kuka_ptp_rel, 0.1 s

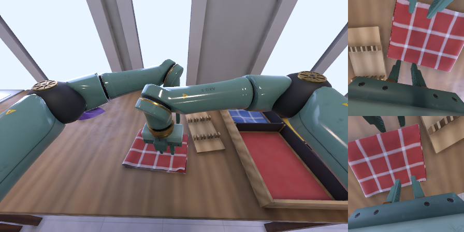R joints 113 7 -95 103 -123 109 69, 452 21 71, 6 -7 -100, -16 -99 6, 28. L joints 109 7 -92 67 -114 110 17, 576 0 71, -13 -5 -99, 14 99 -6, 28. Torso joints 174. Base. Head 0 42. Camera 228 -4 432, 74 0 -67, 0 -100 0

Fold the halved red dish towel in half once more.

R: PTP_REL {A1 -0.04, A2 0.29, A3 0.04, A4 0.26, A5 -0.02, A6 -0.07, A7 0.01}
L: PTP_REL {A1 0.03, A2 -0.29, A3 -0.06, A4 -0.30, A5 -0.01, A6 0.07, A7 -0.04}
SET_base({forward 0.1, left 21.4, turn_left -0.07})
